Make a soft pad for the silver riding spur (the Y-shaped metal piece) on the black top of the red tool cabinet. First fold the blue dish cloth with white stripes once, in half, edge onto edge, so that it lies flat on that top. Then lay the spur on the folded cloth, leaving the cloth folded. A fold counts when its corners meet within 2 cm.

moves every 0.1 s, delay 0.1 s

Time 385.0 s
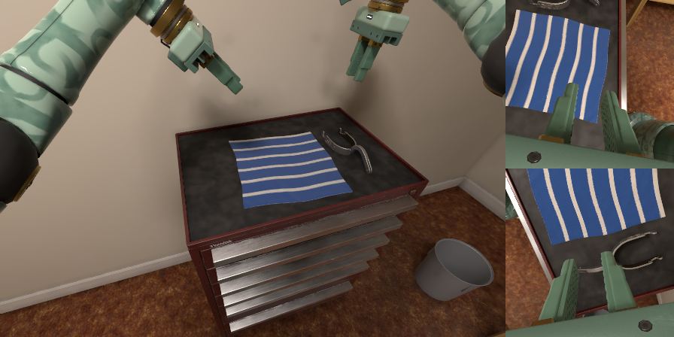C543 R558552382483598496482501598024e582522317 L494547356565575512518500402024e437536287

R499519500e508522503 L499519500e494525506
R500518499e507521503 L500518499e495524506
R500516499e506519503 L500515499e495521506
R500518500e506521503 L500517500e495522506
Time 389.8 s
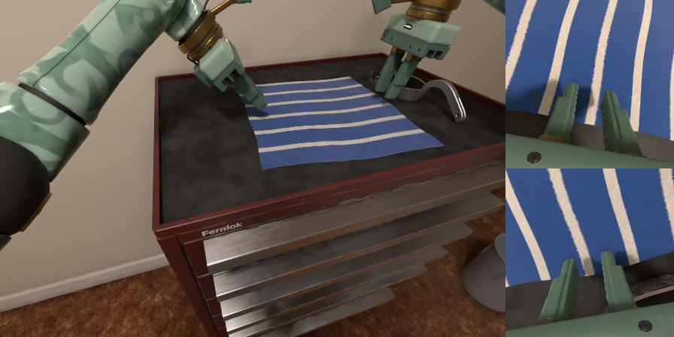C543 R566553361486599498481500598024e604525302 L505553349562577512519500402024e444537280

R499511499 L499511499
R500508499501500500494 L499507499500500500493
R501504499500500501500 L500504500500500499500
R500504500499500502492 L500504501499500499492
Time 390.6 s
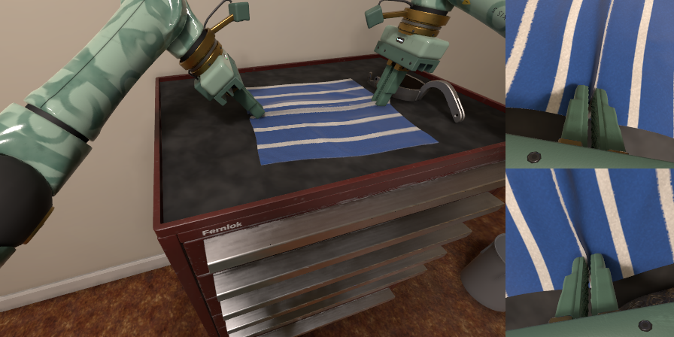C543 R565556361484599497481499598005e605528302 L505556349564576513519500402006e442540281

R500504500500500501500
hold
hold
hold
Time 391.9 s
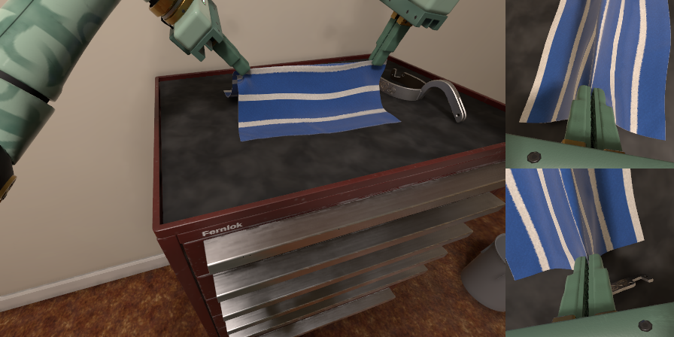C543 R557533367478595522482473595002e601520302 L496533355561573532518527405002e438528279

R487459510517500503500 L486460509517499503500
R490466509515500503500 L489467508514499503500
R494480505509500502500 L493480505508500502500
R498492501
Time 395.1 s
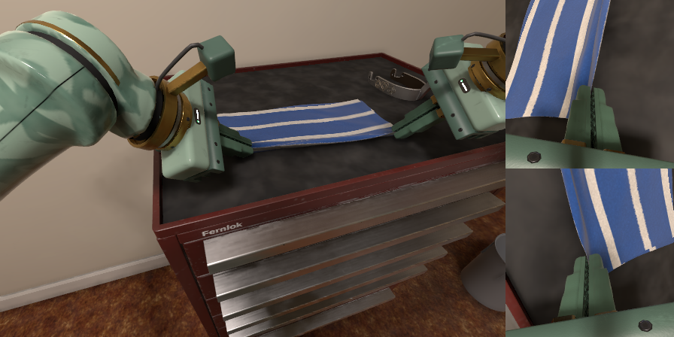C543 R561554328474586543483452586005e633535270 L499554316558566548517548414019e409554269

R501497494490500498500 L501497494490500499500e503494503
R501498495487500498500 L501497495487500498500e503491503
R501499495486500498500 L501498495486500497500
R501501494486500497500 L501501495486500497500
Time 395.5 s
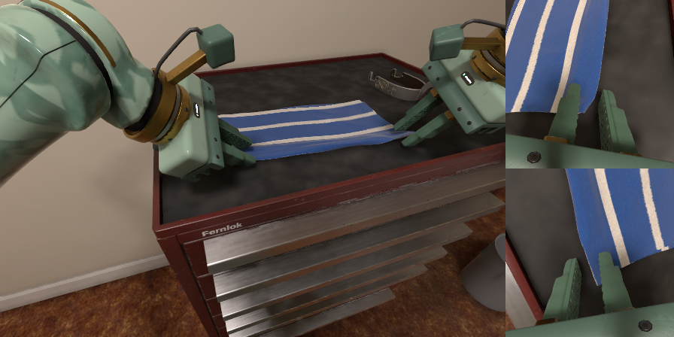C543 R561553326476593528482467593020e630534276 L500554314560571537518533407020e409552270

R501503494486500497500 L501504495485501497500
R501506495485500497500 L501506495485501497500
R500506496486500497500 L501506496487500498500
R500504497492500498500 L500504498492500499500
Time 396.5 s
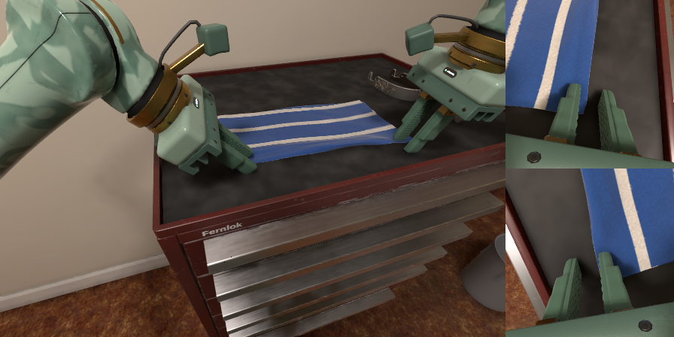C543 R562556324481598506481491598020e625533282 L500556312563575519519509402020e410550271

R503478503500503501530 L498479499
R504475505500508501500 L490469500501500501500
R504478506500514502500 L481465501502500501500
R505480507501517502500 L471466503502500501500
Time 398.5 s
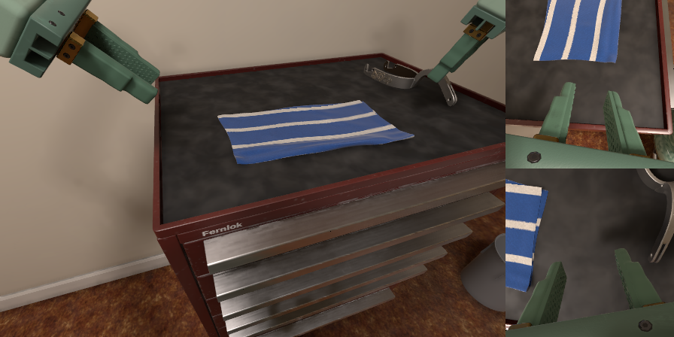C543 R583537352485595528583496556050e622526285 L472529316562575524519516403030e397533263

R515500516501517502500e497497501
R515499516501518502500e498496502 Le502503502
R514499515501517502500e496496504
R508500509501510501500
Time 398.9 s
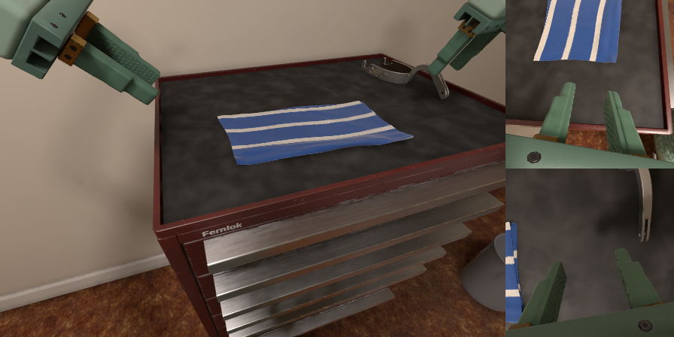C543 R589537360490594532594499533050e621525287 L472529316562575524519516403030e397534264

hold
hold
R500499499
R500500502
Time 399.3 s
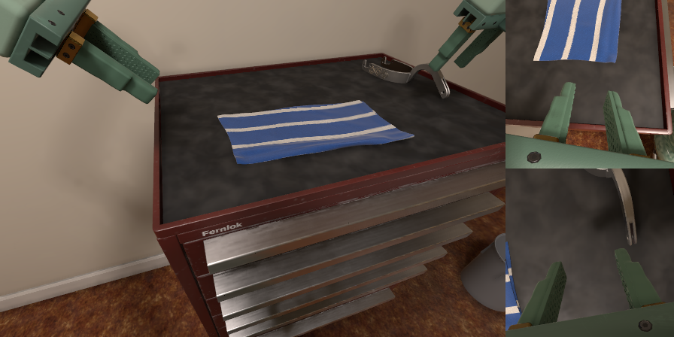C543 R590537361491594533596499527050e621525287 L472529316562575524519516403030e397534263

R503499512500499500500
R505497525500498500500
R507497538500497500500
R509496545501496500500
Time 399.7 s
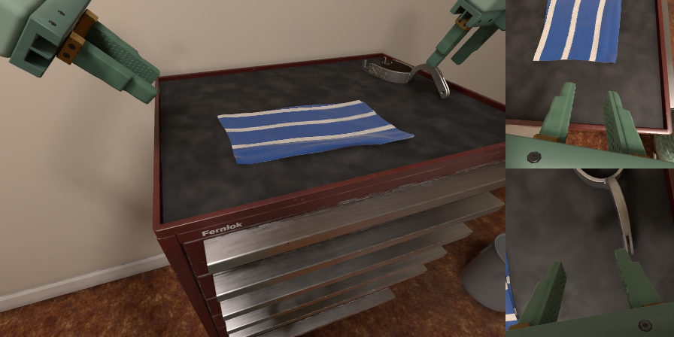C543 R592536369490594532596500529050e614523293 L472529316562575524519516403030e397534263

R509496543501496499500
R508496536501496499500
R504498522
hold
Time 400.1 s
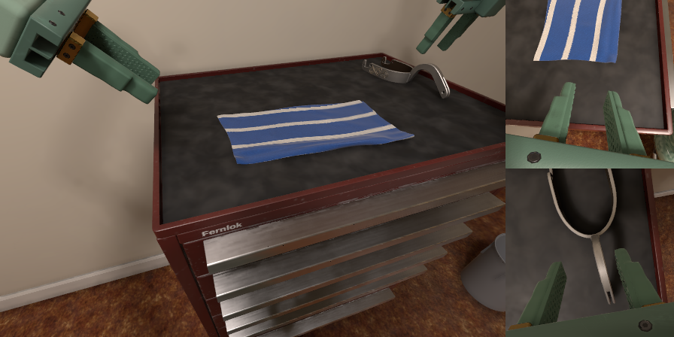C543 R595536386487594531594501535050e596517304 L472529316562575524519516403030e398534263

R502498501
hold
R500499500
hold
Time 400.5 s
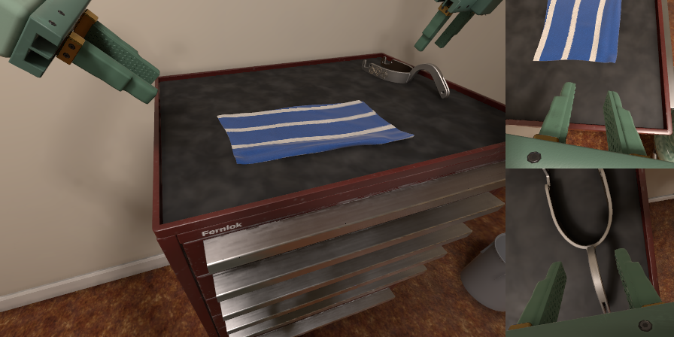C543 R595536387488594532594500535050e596517304 L472529316562575524519516403030e397534263

hold
R500511499500499500495
R500522500500498500500
R501525500500498500500
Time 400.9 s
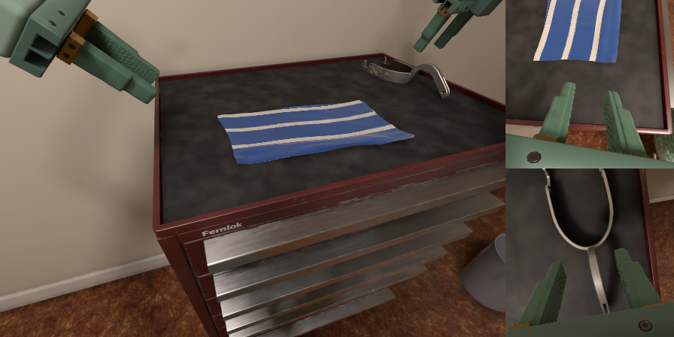C543 R595539387488594532593499536045e599520304 L472529316562575524519516403030e398534263

R501522500
R501518499
R500514499
R500507499
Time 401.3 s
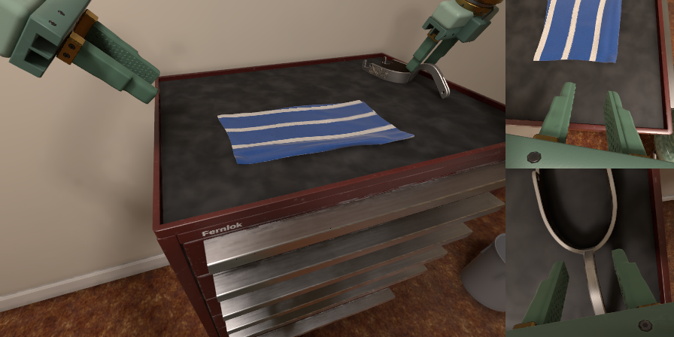C543 R595548387488594532593499537045e604526302 L472529316562575524519516403030e397534263

hold
R500499499
R500499499500499500460
R500500499500499500460
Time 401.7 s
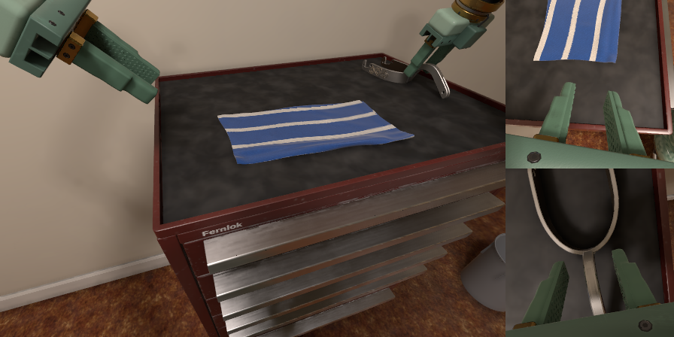C543 R595549387488594532593499537036e604526302 L472529316562575524519516403030e397534263

R500499499500500500464
hold
R501499500
hold
R500494499
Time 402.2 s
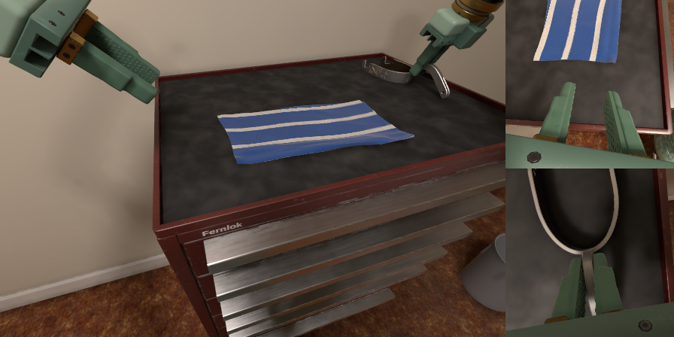C543 R595549387487594532593500537010e604526302 L472529316562575524519516403030e397534263

R500485499
R499474499
R499465499
R500470499
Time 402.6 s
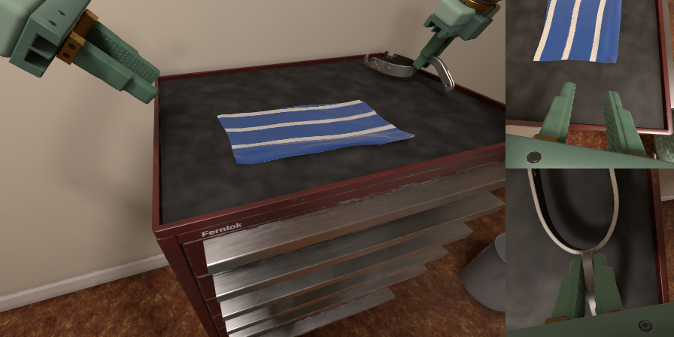C543 R595543387488594532593500538010e598520304 L472529316562575524519516403030e397534263

R500484499
hold
hold
hold
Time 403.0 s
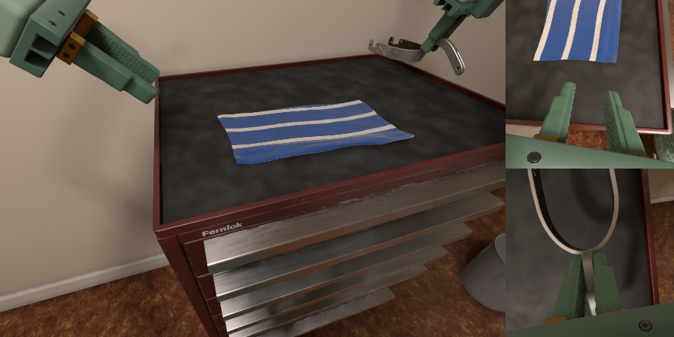C543 R595537387488594532593499538010e596517304 L472529316562575524519516403030e397534263

hold
R500497499
hold
R499497499
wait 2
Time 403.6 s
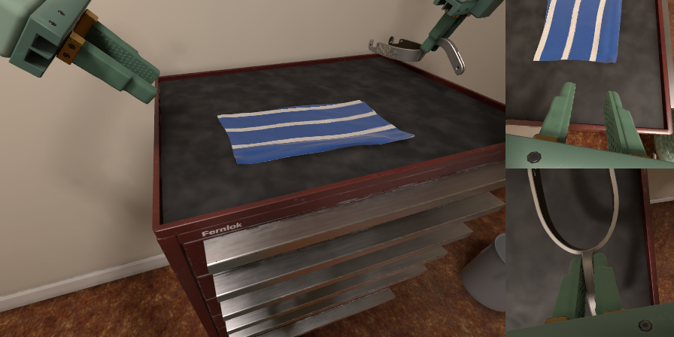C543 R595537387488594532593499537010e596517304 L472529316562575524519516403030e397534263

hold
R487497491501492501500
R474497482501484501500e523509491
R469498477500481500500e521509490
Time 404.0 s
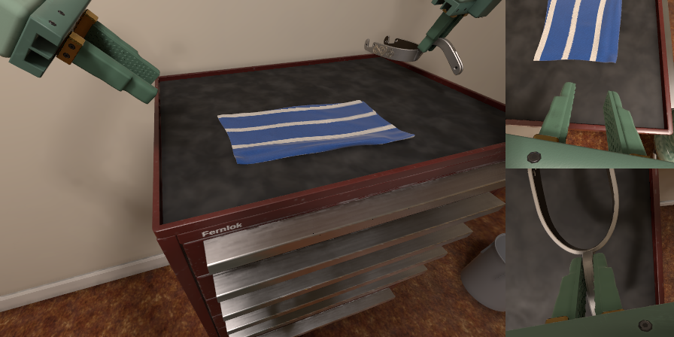C543 R590536383484594531588499547010e601520302 L472529316562575524519516403030e397534263

R468498476499480500500e514505493
R468498477499480501500
R468498477500481501500
R469497477500481501500
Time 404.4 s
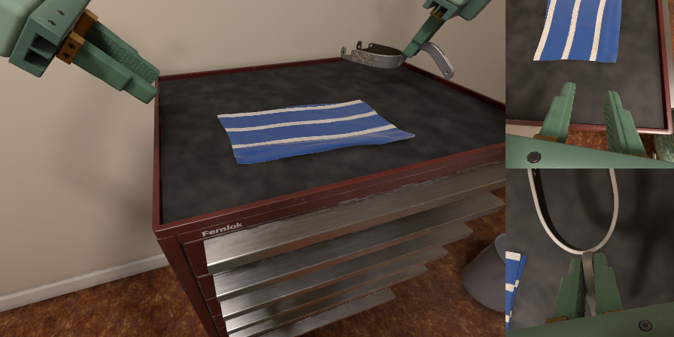C543 R576536374477594525571499570010e606522299 L472529316562575524519516403030e397534263

R468497476499480501500
R468498477499480500500
R469498477500480500500
R469497476500480501500
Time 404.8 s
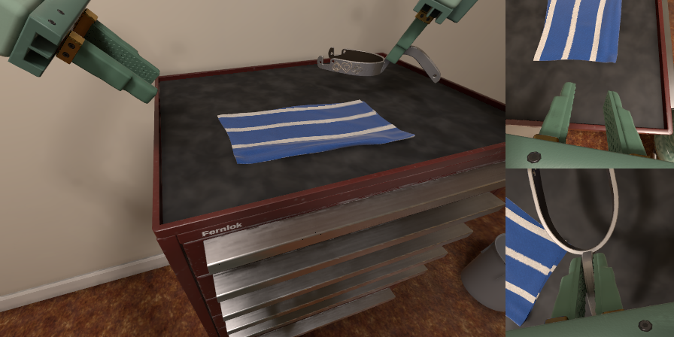C543 R563536364471594517548499588010e607523299 L472529316562575524519516403030e398534263

R469497476500481501500
R469497477500481501500
R469497477500480500500
R469497476500480500500
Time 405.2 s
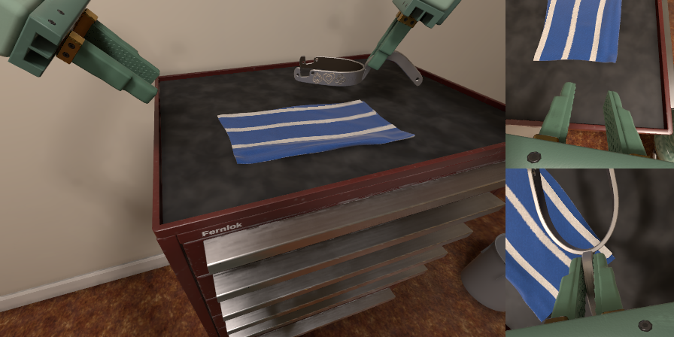C543 R550535354467594508521499598010e605523300 L472529316562575524519516403030e397534263

R469497476499480501500
R469497476499481501500
R470500477500481500500
R473507479500482500500
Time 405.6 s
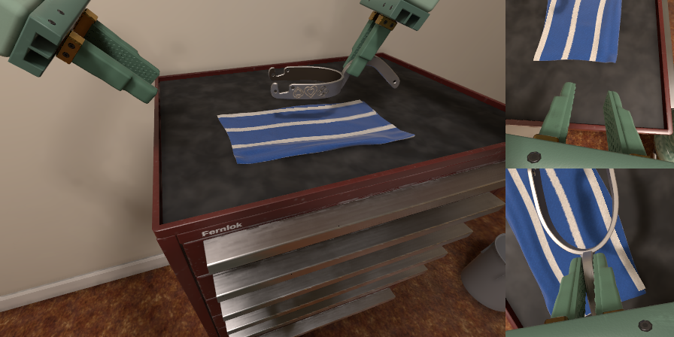C543 R537535344466594498493499600010e601522303 L472529316562575524519516403030e398534263

R477515481500484501500
R486521488500491501500
R493523494
R498520498
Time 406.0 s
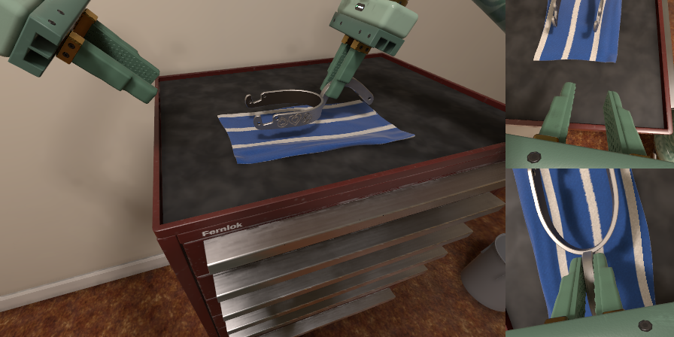C543 R530544339466594493478499598010e600528305 L472529316562575524519516403030e398534263

R500515499
R501507499
hold
R500498499
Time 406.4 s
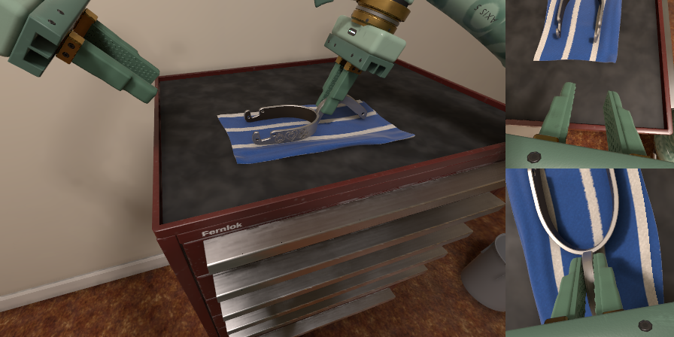C543 R530548339466594493478499598010e601531305 L472529316562575524519516403030e397534263

hold
R500499499500500500535
hold
hold
hold
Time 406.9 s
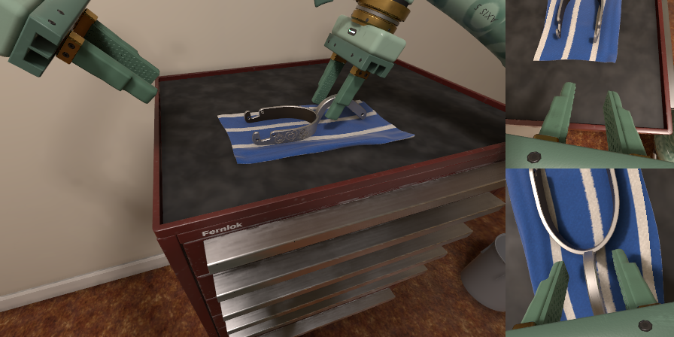C543 R530548339466594493478499598045e601530305 L472529316562575524519516403030e397534263

R500498499500500500505
R501486499
R502473500
R509464500503500501500
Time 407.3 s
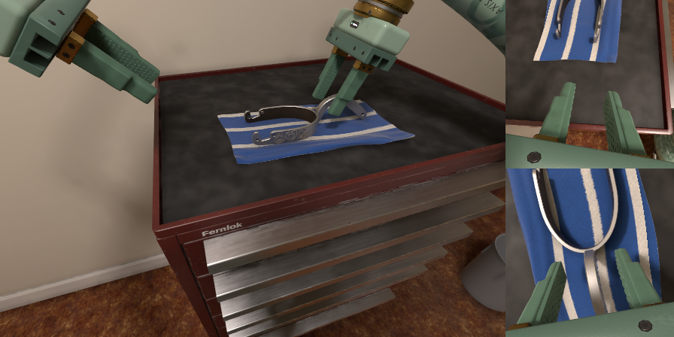C543 R531543339466594493478499598050e600527305 L472529316562575524519516403030e397534263

R518461500507500502500
R529464500509500503500
R535471500510500503500
R537479501509500503500
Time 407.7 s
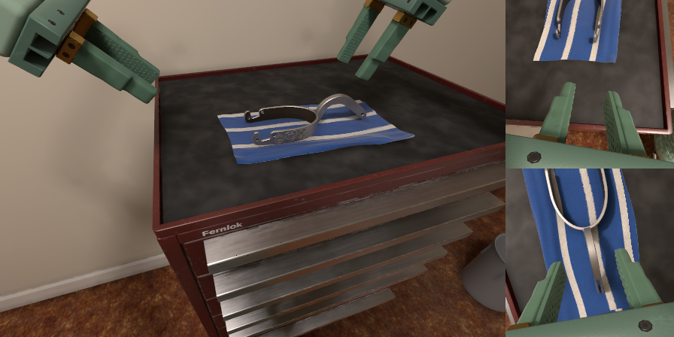C543 R542528340463593504478487597050e606522299 L472529316562575524519516403030e398534263

R534485501508500502500
R521492500505500501500
hold
hold
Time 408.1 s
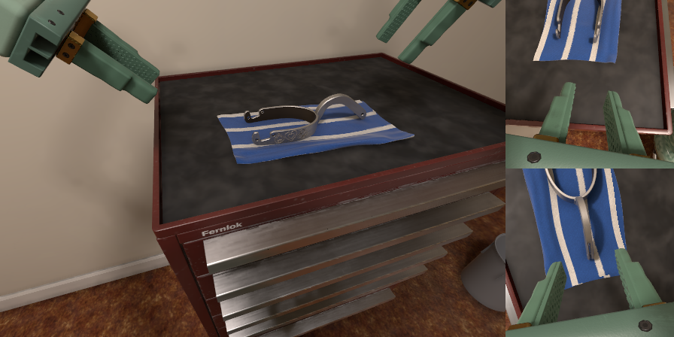C543 R551524340461591512479479595050e612522295 L472529316562575524519516403030e397534263

hold
hold
hold
R500499499
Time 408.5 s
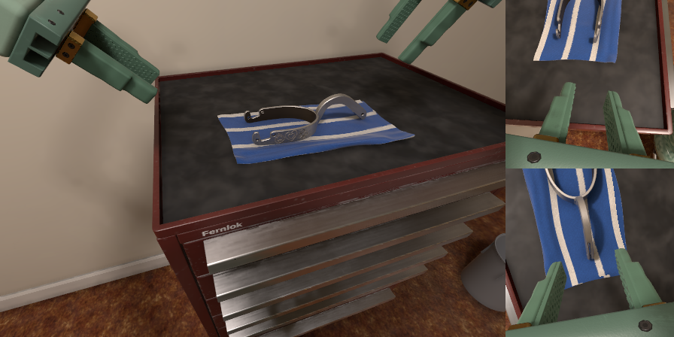C543 R551525340461591512479479595050e612522295 L472529316562575524519516403030e397534263

hold
hold
hold
hold
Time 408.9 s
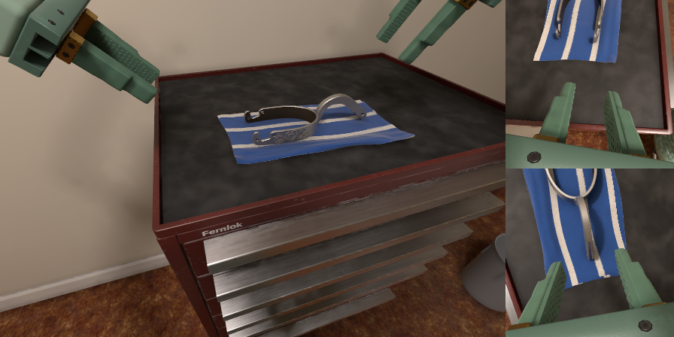C543 R551524340461591511479479595050e612522295 L472529316562575524519516403030e398534263

done
